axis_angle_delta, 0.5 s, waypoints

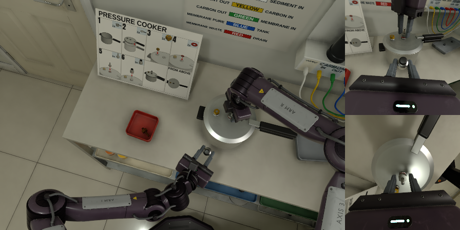R 590 -213 979, 0 0 -100, -99 -16 0, 34. L 458 -104 976, 70 -58 -43, -64 -77 1, 28. Camera 259 37 1912, 35 -3 -94, -8 -100 0

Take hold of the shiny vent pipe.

right position: 0.0 0.0 0.1; rotation: 0.23 0.71 0.66 0.1; gripper: 0.0
left position: 0.0 0.0 0.0; gripper: 2.0
